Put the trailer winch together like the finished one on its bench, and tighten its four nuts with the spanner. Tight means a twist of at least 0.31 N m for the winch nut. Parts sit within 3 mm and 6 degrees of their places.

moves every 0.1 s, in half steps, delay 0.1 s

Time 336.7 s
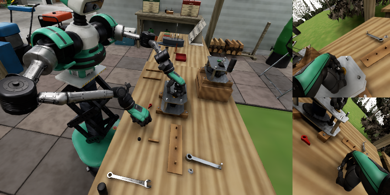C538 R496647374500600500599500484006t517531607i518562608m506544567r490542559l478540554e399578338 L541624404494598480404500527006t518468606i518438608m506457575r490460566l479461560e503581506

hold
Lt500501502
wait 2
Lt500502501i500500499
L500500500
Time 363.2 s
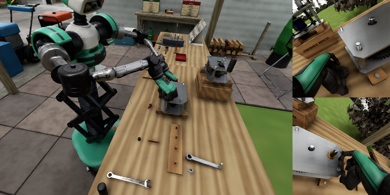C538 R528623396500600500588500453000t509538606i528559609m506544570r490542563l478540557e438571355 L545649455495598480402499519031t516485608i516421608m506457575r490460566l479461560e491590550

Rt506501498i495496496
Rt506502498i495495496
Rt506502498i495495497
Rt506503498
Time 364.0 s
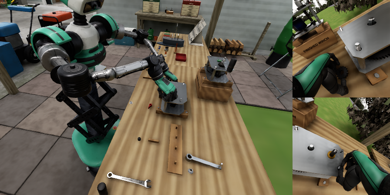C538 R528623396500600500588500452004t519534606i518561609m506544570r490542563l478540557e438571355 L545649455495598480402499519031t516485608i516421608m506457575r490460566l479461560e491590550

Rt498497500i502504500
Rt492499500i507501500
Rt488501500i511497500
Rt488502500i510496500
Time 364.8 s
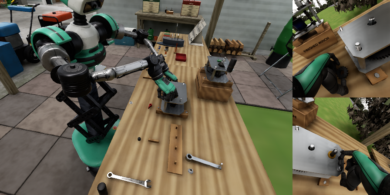C538 R527623396500600500588500453003t506534607i529560608m506544570r490542563l478540557e438571355 L544649455495598480402499519031t516485608i516421608m506457575r490460566l479461560e491590550

hold
Rt504502499i496495497
Rt505502499i496495497
Rt506501498i495495497
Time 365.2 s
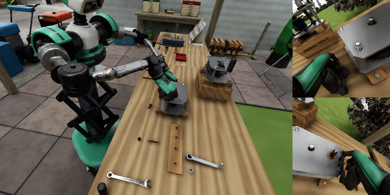C538 R528623396500600500588500453000t510537607i527559609m506544570r490542563l478540557e438571355 L545649455495598480402499519031t516485608i516421608m506457575r490460566l479461560e491590550

Rt506502498i494495497
Rt506502498i495495497
Rt506503498i496495497
Rt506504498
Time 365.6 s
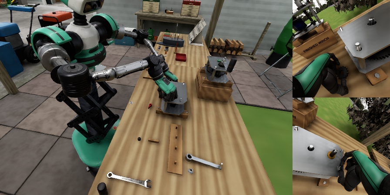C538 R528623396500600500588500452003t515535606i521561609m506544570r490542563l478540557e438571355 L545649455495598480402499519031t516485608i516421608m506457575r490460566l479461560e491590550

Rt503497500i498501499
Ri499503499
Rt501495500i499505499
Rt499497500i501504500
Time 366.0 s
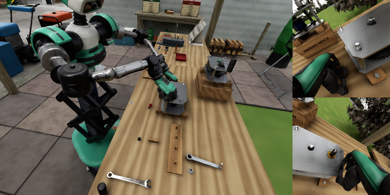C538 R527623396500600500588500453007t519532606i518563608m506544570r490542563l478540557e438571355 L544649455495598480402499519031t516485608i516421608m506457575r490460566l479461560e491590550

Rt494498500i505502500
Rt490501500i510498500
Rt488502500i511496500
Rt492503500i507495500
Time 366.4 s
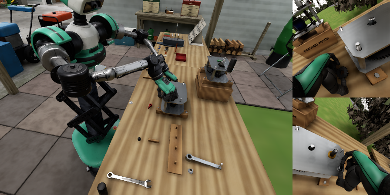C538 R527624396500600500588500453009t511530606i525565608m506544570r490542563l478540557e438571355 L544649455495598480402499519031t516485608i516421608m506457575r490460566l479461560e491590550

Rt498505500i501494499
Rt503507499i496493498
Rt505508499i495492498
Rt505505499i496494498
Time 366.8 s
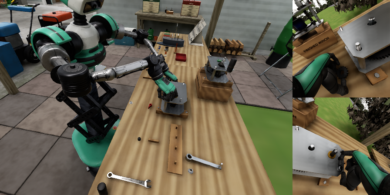C538 R528623396500600500588500453002t507535606i529559608m506544570r490542563l478540557e438571355 L545649455495598480402499519031t516485608i516421608m506457575r490460566l479461560e491590550

Rt504502500i496495498
Rt505501499
Rt505501499i495495497
Rt506502498i495495496
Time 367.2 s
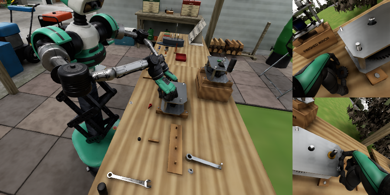C538 R528623396500600500588500453001t511536606i526560609m506544570r490542563l478540557e438571355 L545649455495598480402499519031t516485608i516421608m506457575r490460566l479461560e491590550

Rt507502498i495495496
Rt507503498i495495496
Rt507503498i497495497
hold
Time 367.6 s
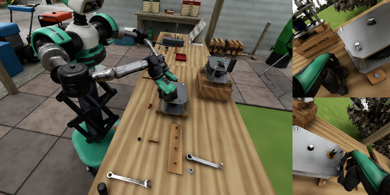C538 R528623395500600500588500452003t516534606i519561609m506544570r490542563l478540557e438571354 L545649455495598480402499519031t516485608i516421608m506457575r490460566l479461560e491590550

Rt502497501i499502500
Rt501495501i499505500
hold
Rt496497500i503503500
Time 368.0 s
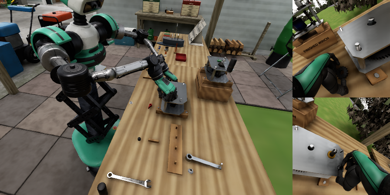C538 R527624396500600500588500453006t519532607i518563609m506544570r490542563l478540557e438571355 L544649455495598480402499519031t516485608i516421608m506457575r490460566l479461560e491590550

Rt491500500i508500500
Rt488502500i511497500
Rt489502500i509496500
R500500500t496504499i504495499
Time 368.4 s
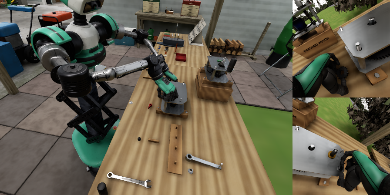C538 R527624396500600500588500453008t509531607i527564609m506544570r490542563l478540557e438571355 L544649455495598480402499519031t516485608i516421608m506457575r490460566l479461560e491590550

Rt502506499i499493498
Rt505508499i495492498
Rt505506499
Rt504503499
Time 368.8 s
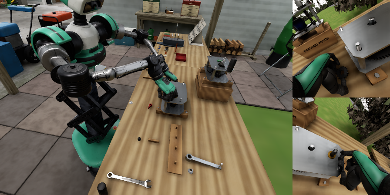C538 R528624396500600500588500453000t508536606i529559608m506544570r490542563l478540557e438572355 L545649455495598480402499519031t516485608i516421608m506457575r490460566l479461560e491590550

Rt504502499i496495497
Rt505502499
Rt506501499i495495497
Rt507502498i495495496
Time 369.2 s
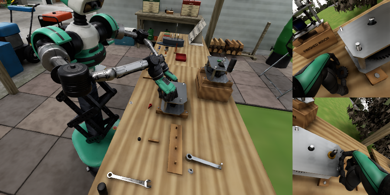C538 R528623396500600500588500453001t511536606i526560609m506544570r490542563l478540557e438571355 L545649455495598480402499519031t516485608i516421608m506457575r490460566l479461560e491590550

Rt507502498i495495497
Rt506503498i496495497
hold
Rt502497500i498501499
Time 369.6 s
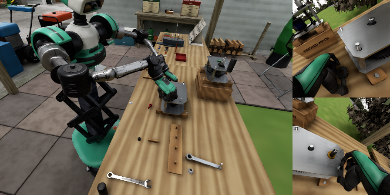C538 R528624396500600500588500452003t517534606i520561609m506544570r490542563l478540557e438572355 L545649455495598480402499519031t516485608i516421608m506457575r490460566l479461560e491590550

Rt502496500i499503499
Rt501495501i499505500
Rt498497501i501504500
Rt493499500i506501500
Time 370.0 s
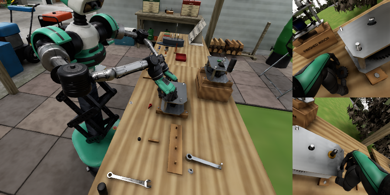C538 R527624396500600500588500453009t520530606i518564608m506544570r490542563l478540557e438572355 L544649455495598480402499519031t516485608i516421608m506457575r490460566l479461560e491590550

Rt488501500i510498500
Rt488503500i511496500
Rt493504500i506495500
Rt500506500i501494499
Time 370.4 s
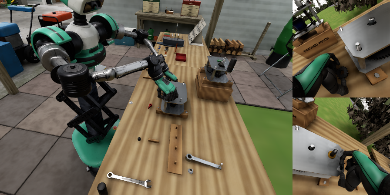C538 R528624396500600500588500453009t508530607i528564609m506544570r490542563l478540557e438572355 L544649455495598480402499519031t516485608i516421608m506457575r490460566l479461560e491590550

Rt504507499i496492498
Rt505507498i495493497
Rt505504499
Ri496495497
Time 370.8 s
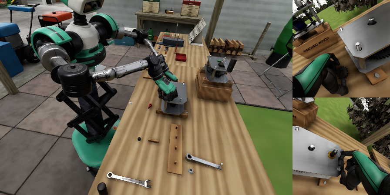C538 R528624396500600500588500453000t509538606i528559609m506544570r490542563l478540557e438571355 L545649456495598480402499519031t516485608i516421608m506457575r490460566l479461560e491590550

R496500499t505501499i496495497
Rt505501499i495496497
Rt506501498i494495497
Rt506502498
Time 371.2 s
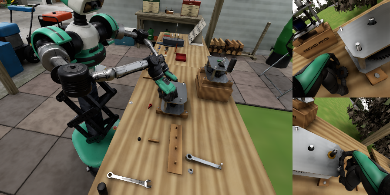C538 R528624396500600500588500453001t512536606i524560609m506544570r490542563l478540557e438571355 L545649455495598480402499519031t516485608i516421608m506457575r490460566l479461560e491590550

Rt506503498i496495497
Rt505503498
Rt505504498
Rt502496501i498502500
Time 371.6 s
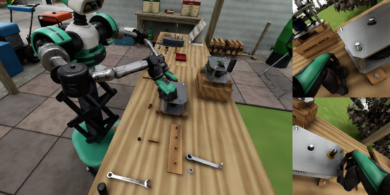C538 R528624396500600500588500452003t517534606i519561609m506544570r490542563l478540557e438572355 L545649455495598480402499519031t516485608i516421608m506457575r490460566l479461560e491590550

Rt502495501i499505500
Rt500495501
Rt495498500i504503499
Rt490500500i509499500
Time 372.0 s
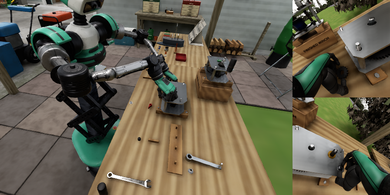C538 R527624396500600500588500453010t519530607i518566609m506544570r490542563l478540557e438572355 L544649456495598480402499519031t516485608i516421608m506457575r490460566l479461560e491590550

Rt487502500i511496500
Rt491503500i508495500
Rt497504500i503495499
Rt503507499i498493498
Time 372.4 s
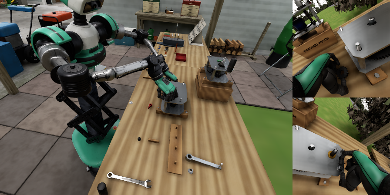C538 R527624396500600500588500453006t506532607i530561608m506544570r490542563l478540557e438572355 L544649455495598480402499519031t516485608i516421608m506457575r490460566l479461560e491590550

Rt505508499i495492498
Rt505505499
Rt504502499
Ri495495497
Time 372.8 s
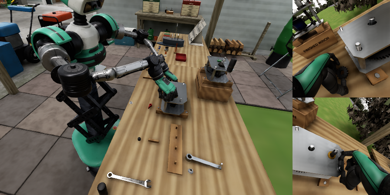C538 R528623396500600500588500453000t509537607i528559609m506544570r490542563l478540557e438571355 L545649455495598480402499519031t516485608i516421608m506457575r490460566l479461560e491590550

Rt505501499i495496497
Rt506502498i495496496
Rt506502498i495495496
Rt506502498i495495497
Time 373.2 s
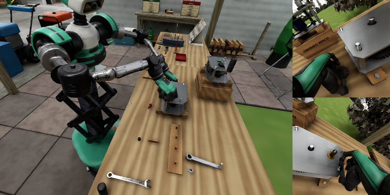C538 R528623396500600500588500452002t512536607i524560609m506544570r490542563l478540557e438571355 L545649455495598480402499519031t516485608i516421608m506457575r490460566l479461560e491590550

Rt506503498
hold
Rt503497501i499501500
Rt502496500i498504499
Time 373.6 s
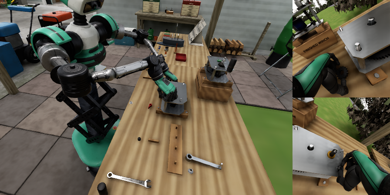C538 R528624395500600500588500452003t517534606i519561609m506544570r490542563l478540557e438572354 L545649455495598480402499519031t516485608i516421608m506457575r490460566l479461560e491590550

Rt502495500i499505499
Rt498497500i502504500
Rt492499500i507501500
Rt488501500i511497500
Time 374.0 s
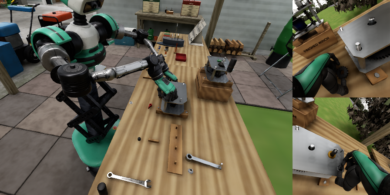C538 R527624396500600500588500453010t519530606i518566608m506544570r490542563l478540557e438572355 L544649456495598480402499519031t516485608i516421608m506457575r490460566l479461560e491590550

Rt488502500i510496500
Rt494504500i505495500
Rt500506500i499494499
Rt505508499i496492498
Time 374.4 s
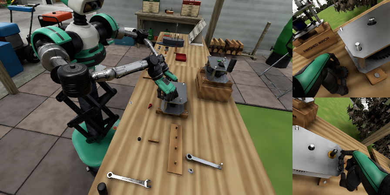C538 R527624396500600500588500453005t506532606i530561608m506544570r490542563l478540557e438572355 L544649455495598480402499519031t516485608i516421608m506457575r490460566l479461560e491590550

Rt506506499i495493498
hold
Rt504502499i496495497
Rt505502498i496495497
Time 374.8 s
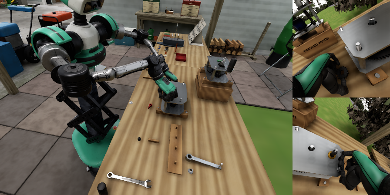C538 R528623396500600500588500453000t510537607i528559609m506544570r490542563l478540557e438571355 L545649455495598480402499519031t516485608i516421608m506457575r490460566l479461560e491590550

Rt505502498i495495497
Rt506502498i494495497
Rt506502498
Rt506503498i496495497
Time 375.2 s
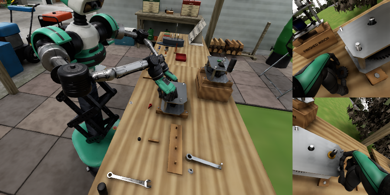C538 R528623396500600500588500453002t513535606i523561609m506544570r490542563l478540557e438571355 L545649455495598480402499519031t516485608i516421608m506457575r490460566l479461560e491590550

Rt505504498
Rt503498500i498500499
Rt502497500i498503499
Rt502495500i499505499
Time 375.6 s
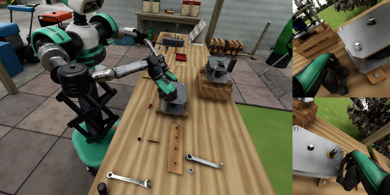C538 R528624396500600500588500452005t518533606i518562609m506544570r490542563l478540557e438572354 L544649455495598480402499519031t516485608i516421608m506457575r490460566l479461560e491590550

Rt499496501i500504500
R500500500t494498500i505502500
Rt490501500i510499500
Rt488503500i511496500
